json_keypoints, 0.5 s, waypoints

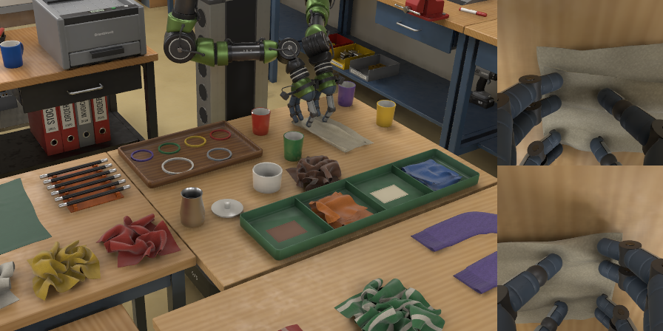R 269 46 23, 0 9 -100, -99 -10 0, 32, tips 0 -25 145, 12 24 147, -12 24 147. L 267 117 22, 0 -8 -100, 100 1 0, 32, tips 0 25 146, 12 -24 147, -12 -25 147. Base. Camera 1860 -1159 1003, -73 46 -50, 52 85 1
{"right": {"points": [269.9, 35.2, 142.1, 295.4, 48.5, 22.7, 243.4, 43.2, 22.5], "thumb": [0.0, -25.2, 145.4], "index": [11.5, 24.0, 147.0], "middle": [-11.5, 24.3, 147.0]}, "left": {"points": [266.6, 126.2, 141.8, 293.0, 117.4, 22.2, 241.1, 116.9, 22.0], "thumb": [0.0, 24.9, 145.5], "index": [11.5, -23.9, 147.0], "middle": [-11.5, -24.5, 146.9]}, "base": [0.0, 0.0, 0.000]}

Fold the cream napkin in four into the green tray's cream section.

{"right": {"points": [269.1, 35.6, 141.1, 294.6, 49.0, 21.7, 242.5, 43.7, 21.5], "thumb": [0.0, -24.6, 145.4], "index": [11.5, 24.5, 146.9], "middle": [-11.5, 24.4, 146.9]}, "left": {"points": [267.4, 125.4, 140.2, 293.8, 116.6, 20.6, 242.0, 116.1, 20.4], "thumb": [0.0, 24.8, 145.9], "index": [11.5, -23.5, 146.9], "middle": [-11.5, -24.4, 146.9]}, "base": [0.0, 0.1, 0.001]}
